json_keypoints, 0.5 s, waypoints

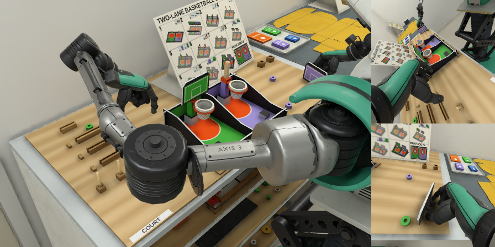R 362 -437 35, 14 43 -89, 95 -30 0, 26, tips 15 18 125, 15 76 126, 6 44 74, -10 40 66, -21 39 60. L 473 304 185, -6 1 -100, 13 99 0, 50, tips 15 -2 125, 15 -91 125, 6 -44 74, -10 -41 65, -22 -39 60. Base. Camera -109 700 707, 57 -54 -62, -69 -72 0
{"right": {"points": [345.0, -488.6, 142.4, 339.4, -430.0, 35.2, 383.7, -443.8, 35.4], "thumb": [14.8, 18.2, 124.8], "index": [14.7, 75.6, 125.7], "middle": [6.4, 43.5, 74.2], "ring": [-9.8, 40.4, 66.3], "little": [-21.4, 39.3, 59.7]}, "left": {"points": [480.8, 303.3, 304.9, 477.5, 338.9, 185.1, 468.6, 269.4, 185.2], "thumb": [15.1, -2.1, 124.7], "index": [15.0, -90.8, 125.3], "middle": [6.2, -43.5, 74.1], "ring": [-10.3, -40.7, 65.5], "little": [-21.5, -38.6, 59.6]}, "base": [0.0, 0.0, 0.000]}

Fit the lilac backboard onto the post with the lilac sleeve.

{"right": {"points": [345.0, -488.6, 142.5, 346.5, -432.2, 35.4, 376.8, -441.6, 35.6], "thumb": [14.9, 28.0, 124.8], "index": [14.9, 63.8, 125.8], "middle": [6.5, 43.8, 73.8], "ring": [-9.8, 40.4, 66.4], "little": [-21.2, 39.3, 59.8]}, "left": {"points": [480.8, 303.3, 304.9, 477.5, 338.8, 185.1, 468.6, 269.5, 185.2], "thumb": [15.2, -2.9, 124.7], "index": [15.1, -90.2, 125.3], "middle": [6.2, -43.7, 73.8], "ring": [-10.3, -40.7, 65.6], "little": [-21.3, -38.6, 59.6]}, "base": [0.0, 0.1, 0.000]}
